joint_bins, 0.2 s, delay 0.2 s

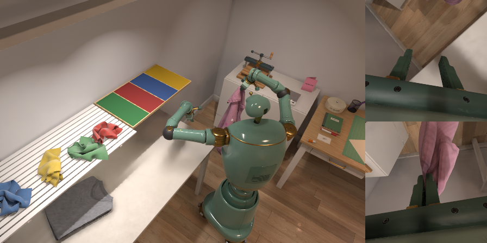R joints 120 19 -64 96 138 -140 -96, 535 -52 1130, 42 8 -91, -65 72 -24, 3. L joints 94 82 -80 120 115 -72 -50, 497 314 891, 32 -38 -87, -89 18 -41, 50. Torso joints 204. Base. Camera -925 743 2302, 69 -17 -70, -16 -98 8

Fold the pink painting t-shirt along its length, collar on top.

127 127 128 126 127 128 127 10 128 126 128 125 129 128 127 115 128 98 114 134
